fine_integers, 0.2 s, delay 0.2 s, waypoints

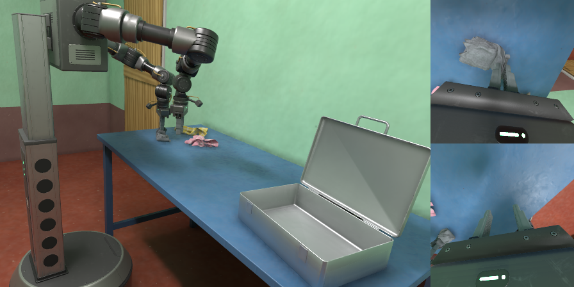R 413 -278 162, 0 0 -100, -65 -76 0, 46. L 534 134 64, 3 10 -100, 22 97 10, 7. Base. Camera -301 -1501 541, 57 77 -29, 81 -58 8
41312,-27806,16238,29431,-10912,56,4590,53395,13430,6427,3540,31013,1533,740,0,0,0

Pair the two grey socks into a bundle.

41273,-27814,16202,29435,-10913,55,4590,52978,11298,6869,4714,30529,2895,401,6,0,-12
